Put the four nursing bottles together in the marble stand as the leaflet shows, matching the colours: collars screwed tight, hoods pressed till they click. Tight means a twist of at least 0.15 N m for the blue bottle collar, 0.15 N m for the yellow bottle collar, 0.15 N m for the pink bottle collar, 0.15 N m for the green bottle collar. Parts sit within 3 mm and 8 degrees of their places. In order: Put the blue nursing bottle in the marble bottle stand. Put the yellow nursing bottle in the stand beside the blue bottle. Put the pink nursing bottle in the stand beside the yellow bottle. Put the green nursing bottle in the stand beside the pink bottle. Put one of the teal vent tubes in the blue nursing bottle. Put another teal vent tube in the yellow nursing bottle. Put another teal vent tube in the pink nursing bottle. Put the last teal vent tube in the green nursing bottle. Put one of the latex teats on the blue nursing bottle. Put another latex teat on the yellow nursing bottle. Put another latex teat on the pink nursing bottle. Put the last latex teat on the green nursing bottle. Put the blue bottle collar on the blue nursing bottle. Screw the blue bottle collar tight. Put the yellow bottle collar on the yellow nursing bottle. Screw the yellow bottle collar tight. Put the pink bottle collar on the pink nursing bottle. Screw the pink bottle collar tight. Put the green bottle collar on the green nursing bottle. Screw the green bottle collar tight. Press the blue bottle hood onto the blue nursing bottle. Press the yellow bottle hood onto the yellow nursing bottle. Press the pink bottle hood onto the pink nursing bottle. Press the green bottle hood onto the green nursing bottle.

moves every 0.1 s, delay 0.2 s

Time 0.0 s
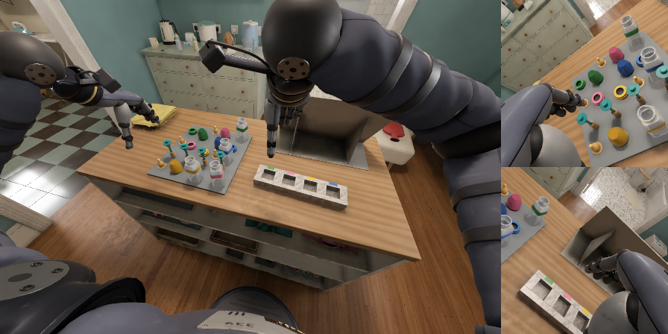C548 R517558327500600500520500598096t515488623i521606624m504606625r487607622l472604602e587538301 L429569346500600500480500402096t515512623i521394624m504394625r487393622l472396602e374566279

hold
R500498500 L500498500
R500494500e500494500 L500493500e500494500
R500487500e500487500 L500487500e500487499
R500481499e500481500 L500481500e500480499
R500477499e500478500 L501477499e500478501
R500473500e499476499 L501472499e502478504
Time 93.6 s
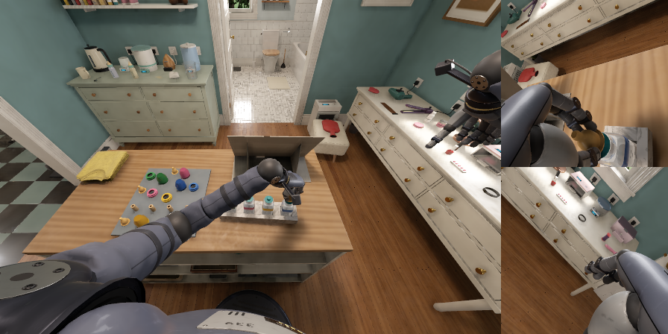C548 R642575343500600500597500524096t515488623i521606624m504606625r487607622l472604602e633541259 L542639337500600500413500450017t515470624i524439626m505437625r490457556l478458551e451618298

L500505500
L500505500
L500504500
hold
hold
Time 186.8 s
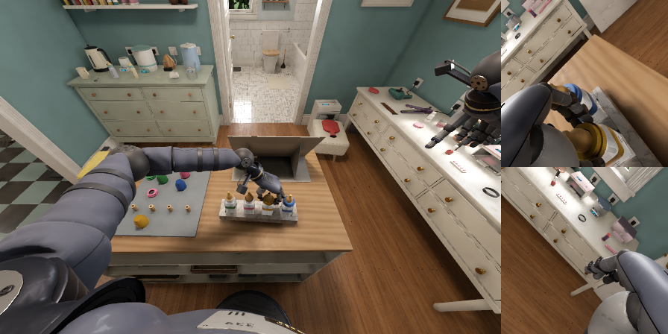C548 R642576343500600500597500523096t515488623i521606624m504606625r487607622l472604602e633541259 L521647339500600499403500526040t516482624i523428625m506427625r490459557l479459552e426577323

L500500500500533500500t497482496r500498499
L500500500500520500500t494482496
L499500500500509500500
Lt489482496
hold
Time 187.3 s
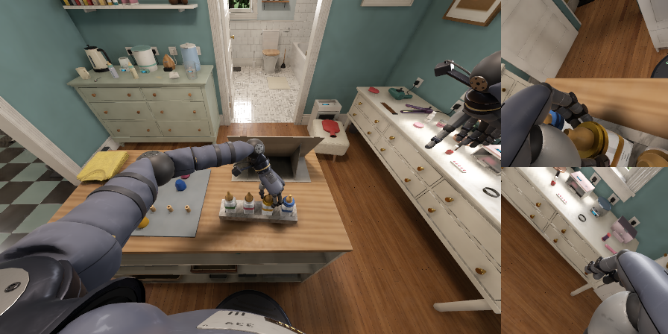C548 R642576343500600500597500523096t515488623i521606624m504606625r487607622l472604602e633541259 L521647339500600499432501573039t522482625i523427625m505428626r490457556l478458551e440583323

Lt494487498i500508499m501507498
L500500500t496495499i500503499m501503499
L500499500t500501500i500499500m500499500
Lt500502500i500498500m500498500
L500497501t500503500i500497500m500497500
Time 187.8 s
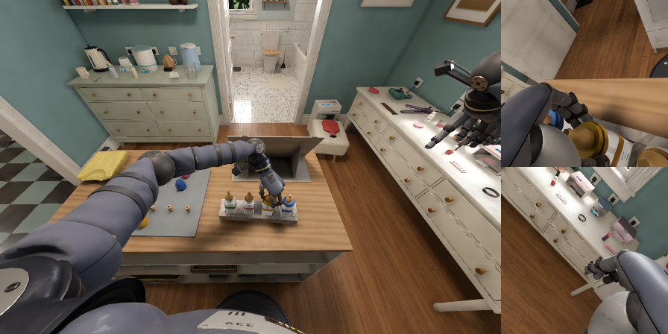C548 R642576343500600500597500523096t515488623i521606624m504606625r487607622l472604602e633541259 L522647339500600499432501574041t522482625i523426625m505427626r490457556l478458551e441583323

L500487500t499504500i500496500m500496500
L500475500500500500500t497507500i500493500m500491500r500501502l500501503
L497466501500498501500t495505500m501493500r500502506
L493463504500495500500t495502500i501496500r500502504l501502506e485481504
L478468512500491500500t496500500r500503504e473481501
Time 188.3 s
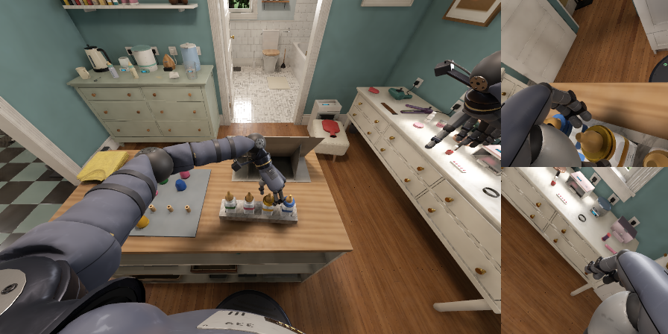C548 R642576343500600499597500524096t515488623i521606624m504606625r487607622l472604602e633541259 L522640339500600499433501574054t520488625i523420626m505420626r490458557l478459552e440580324

L461476521500487500500r500502503l500500503e462486496
L447486525500485500500r500501503l500500502e454491490
L439495526499484500500t499500500r500500502l500500502e452494485
L436502524499483500500r500500502e452497480
L436505522500483500500r500500502e455497478
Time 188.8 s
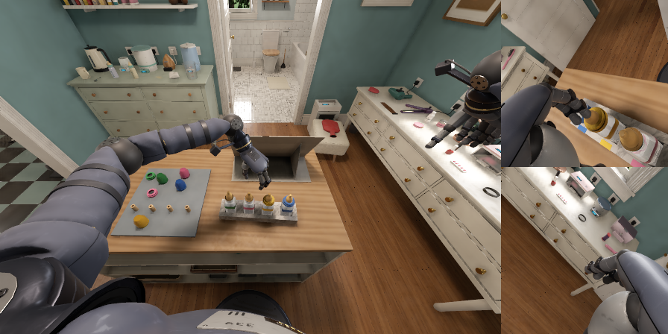C548 R642575343500600500597500524096t515488623i521606624m504606625r487607622l472604602e633541259 L503626348500600499419500558057t516489625i524417626m506417626r490461563l478460558e424572323

L436507519500483500500e458497476
L436509518500483500500r500499501e462496475
L435510516500483500500
L434511514500483501500
L434512512500483501500
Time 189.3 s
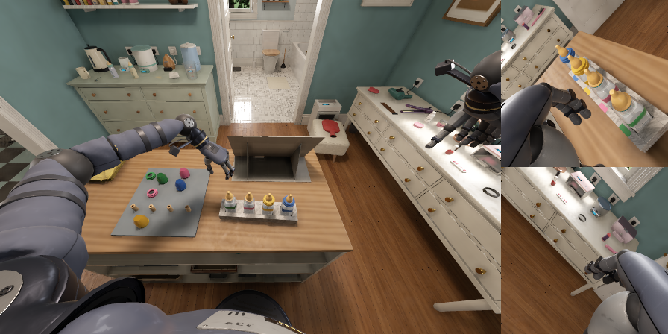C548 R642575343500600500597500524096t515488623i521606624m504606625r487607622l472604602e633541259 L469630359501600499404501529057t515490625i524417626m506417626r490460566l478460559e400570311

L434513511501483500500
L434513509501483500500e479496477
L434514507500483500500e483495481
L434515505500483500500
L434516503500484501500
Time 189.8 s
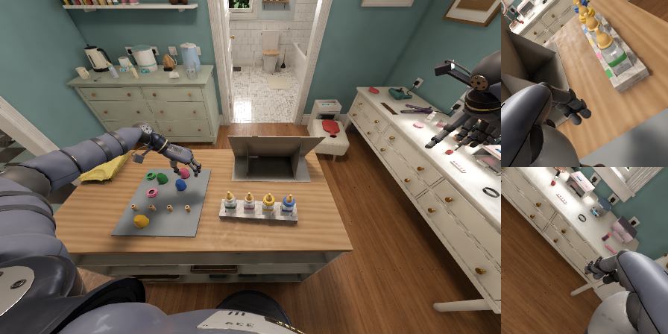C548 R642576343500600500597500524096t515488623i521606624m504606625r487607622l472604602e633541259 L433637365501600499400501498057t515490625i524417626m506417626r490460566l478460559e386569297

L435516501500484501500
L436518499500483500500
L439521496501483500500
L446524495501485501500
L462524495500488501500
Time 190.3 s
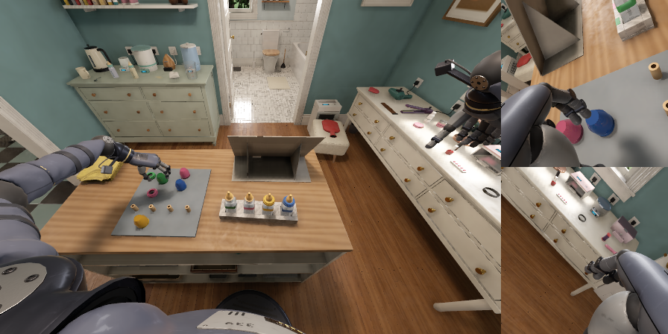C548 R642575343500600500597500524096t515488623i521606624m504606625r487607622l472604602e633541259 L398646366501600499406501467057t515490625i524417626m506417626r490460566l478460559e380570289

L479523496500492500500e504507502
L492515498500496500500
L498505500500498501500
hold
hold
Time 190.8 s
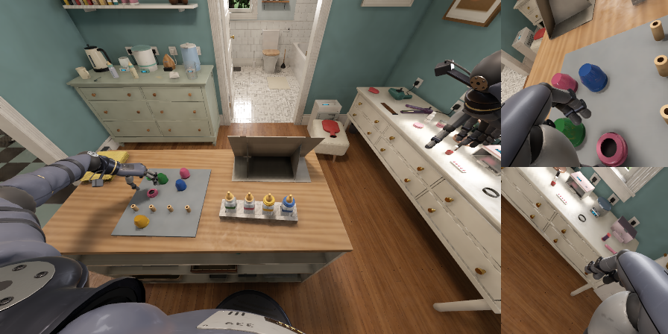C548 R642576343500600500597500524096t515488623i521606624m504606625r487607622l472604602e634541259 L383656364501600500412501452057t515490625i524417626m506417626r490460566l478460559e381574288

hold
Le500504498
Le500509496
Le500511496
Le501511496
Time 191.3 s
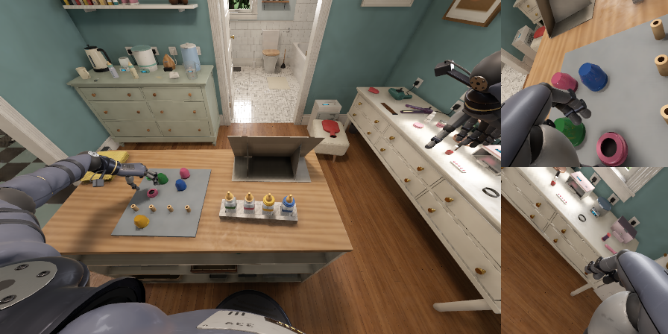C548 R642576343500600500597500523096t515488623i521606624m504606625r487607622l472604602e634541259 L383656364501600500413500451057t515490625i524417626m506417626r490460566l478460559e381574288

Le502512496
Le502511496
L500500500e502511497
Le504514497
Le505515497
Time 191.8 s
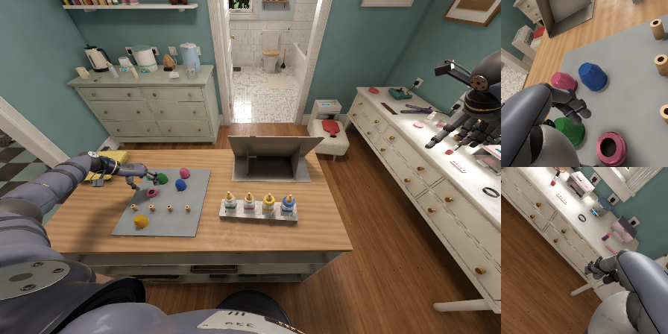C548 R642575343500600500597500524096t515488623i521606624m504606625r487607622l472604602e633541259 L383656364501600500413500451057t515490625i524417626m506417626r490460566l478460559e382580286

Le505514498
Le506514498
Le507515499
Le508515500
Le509515501
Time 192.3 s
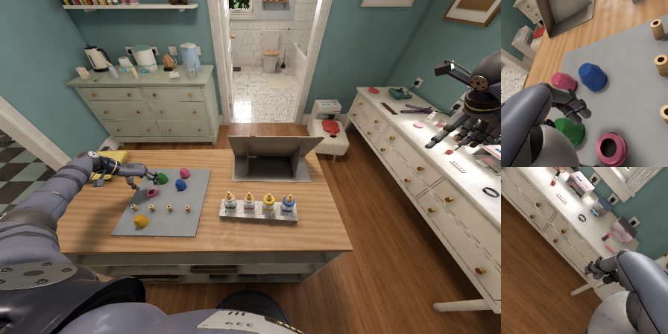C548 R642576343500600500597500524096t515488623i521606624m504606625r487607622l472604602e633541259 L383656364501600500413501451057t515490625i524417626m506417626r490460566l478460559e384588284

L500500500e510515501
Le511515502
Le512514503
Le513513505
Le514513506
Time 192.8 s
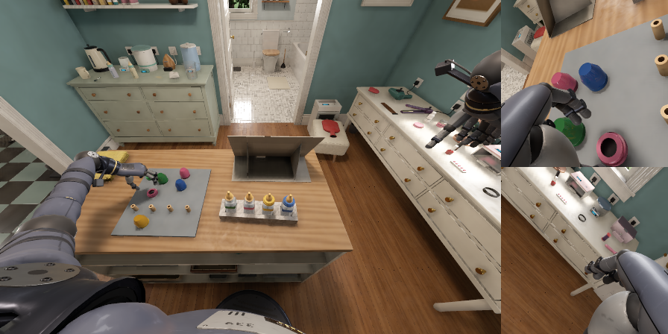C548 R642575343500600500597500523096t515488623i521606624m504606625r487607622l472604602e633541259 L383656364501600500413501451057t515490625i524417626m506417626r490460566l478460559e389595284

Le515512507
Le512509506
hold
hold
hold
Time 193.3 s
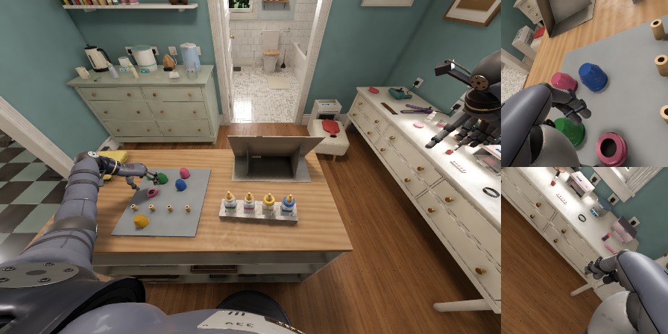C548 R642575343500600500597500523096t515488623i521606624m504606625r487607622l472604602e633541259 L383656364501600500413501451057t515490625i524417626m506417626r490460566l478460559e396602287

L500510499
L500521500
L501528500501500499500
L500528500
L499523499
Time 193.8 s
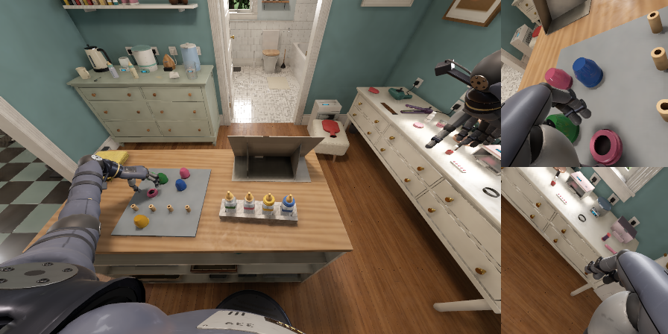C548 R642575343500600500597500524096t515488623i521606624m504606625r487607622l472604602e633541259 L383662364501600500412501452057t515490625i524417626m506417626r490460566l478460559e397602288

L500515500
L500508500
hold
hold
hold
